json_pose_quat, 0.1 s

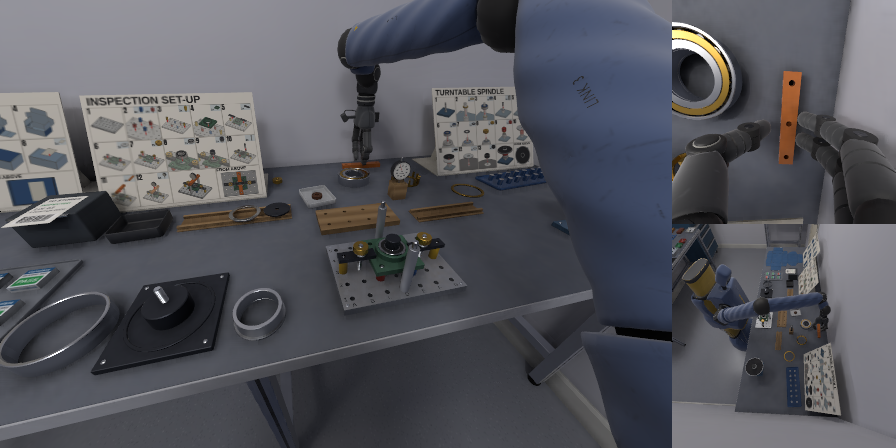R 989 -151 46, 5 0 -100, 99 12 5, 34, tips 0 -29 176, 15 27 178, -15 27 178. Base. Head -3 34. Camera 145 -7 316, 82 -4 -56, -5 -100 0
{"arm": {"position": [0.989, -0.151, 0.046], "rotation": [0.019, 0.664, 0.747, 0.017], "gripper": 0.034, "thumb": [0.000, -0.029, 0.176], "index": [0.015, 0.027, 0.178], "middle": [-0.015, 0.027, 0.178]}, "base": [0.000, 0.000, 0.000], "head": [-0.053, 0.594]}

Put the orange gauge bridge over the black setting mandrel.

{"arm": {"position": [0.993, -0.151, 0.043], "thumb": [0.000, -0.028, 0.176], "middle": [-0.015, 0.026, 0.178]}}
